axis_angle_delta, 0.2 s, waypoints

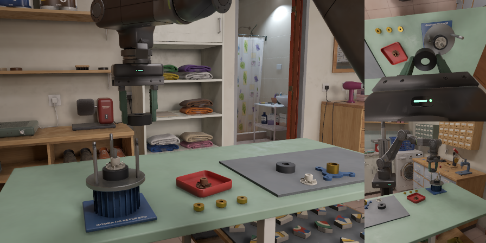R 536 458 219, 0 0 -100, -35 94 0, 56. Camera -165 350 318, 99 1 -16, 1 -100 -1

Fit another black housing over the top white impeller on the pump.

position: -3.1 4.7 -1.1; rotation: 0.90 -0.44 0.03 0.5; gripper: 4.8
